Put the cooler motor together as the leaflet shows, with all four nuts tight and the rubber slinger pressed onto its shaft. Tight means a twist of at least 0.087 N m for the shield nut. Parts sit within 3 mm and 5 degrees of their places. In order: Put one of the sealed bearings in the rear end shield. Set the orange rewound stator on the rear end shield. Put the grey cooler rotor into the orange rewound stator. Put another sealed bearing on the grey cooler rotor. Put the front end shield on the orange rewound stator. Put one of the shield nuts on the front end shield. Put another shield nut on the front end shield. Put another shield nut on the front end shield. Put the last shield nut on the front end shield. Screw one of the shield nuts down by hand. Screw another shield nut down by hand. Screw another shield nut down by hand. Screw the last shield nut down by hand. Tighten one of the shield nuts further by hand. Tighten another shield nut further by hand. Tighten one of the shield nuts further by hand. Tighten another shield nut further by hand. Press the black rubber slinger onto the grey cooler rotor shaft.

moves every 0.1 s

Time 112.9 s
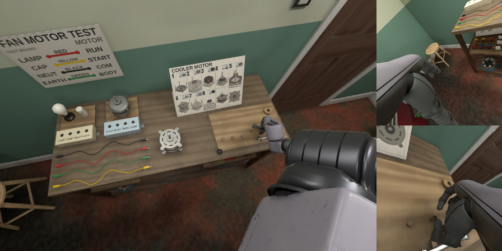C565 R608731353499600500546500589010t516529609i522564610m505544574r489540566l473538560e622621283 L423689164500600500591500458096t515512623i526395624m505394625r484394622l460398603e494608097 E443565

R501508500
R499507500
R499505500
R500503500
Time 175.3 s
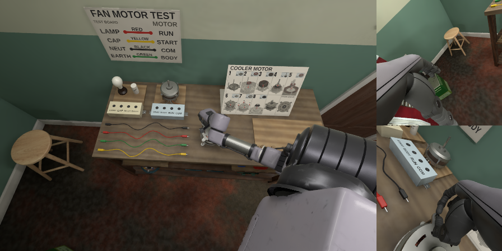C565 R523718358499600498472501596000t515536608i522555610m505545562r488543555l472540551e589645283 L424688164500600500591500458096t515512623i526395624m505394625r484394622l460398603e495607098 E443565

R502501499501558499500
R501501498501559499500
R501501498501559499500
R500501498500559499500
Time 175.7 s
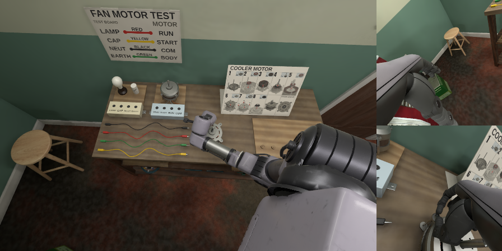C565 R523718357498600500554501584000t515535608i522554610m505545562r488543555l472540551e570651279 L424688164500600500591500458096t515512623i526395624m505394625r484394622l460398603e495607098 E443565

R500502498500560499500
R499502498499560498500
R499501498499560498500i499493496l500501500
R499500498499544499500t501504499i500496498
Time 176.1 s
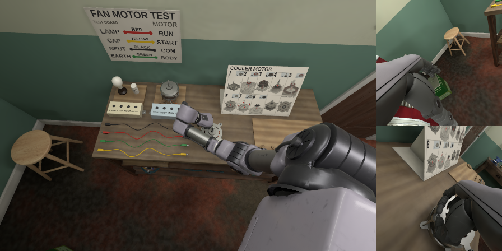C565 R523719356499600501599501514000t514535608i522554610m505545562r488543555l472540551e549649290 L424688164500600500591500458096t515512623i526395624m505394625r484394622l460398603e495607097 E443565

R499498499500521499500t500499500i500499500l500499500
R500497500500490499500i500501500l500499500
R501498500499463499500t500498500
R502500500499446500500t500497500i500504500m500499502r500499502l500500502
